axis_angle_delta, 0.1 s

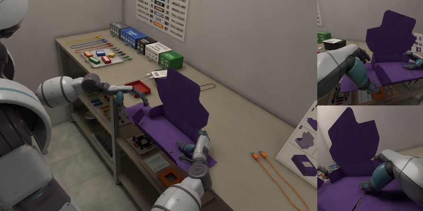R 758 -118 870, 16 88 -45, 90 6 43, 63, tips 39 20 153, 30 104 155, 6 103 155. L 653 165 910, 21 -69 -69, -97 -6 -23, 99, tips 21 2 153, 30 -118 155, 6 -118 154. Base. Camera 69 -759 1697, 51 65 -57, 81 -58 6

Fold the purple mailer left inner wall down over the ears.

right position: 0.1 0.4 -1.4; rotation: -0.55 -0.80 -0.26 1.4; gripper: 7.1; thumb: -1.8 -0.8 0.1; index: 0.0 -0.3 0.1; middle: 0.0 0.0 0.0
left position: -3.2 1.7 -0.2; rotation: 0.37 -0.91 0.20 10.3; gripper: 10.0; thumb: 0.0 0.0 0.0; index: 0.0 0.0 0.0; middle: 0.0 0.0 0.0
base: 0.0 0.0 0.0
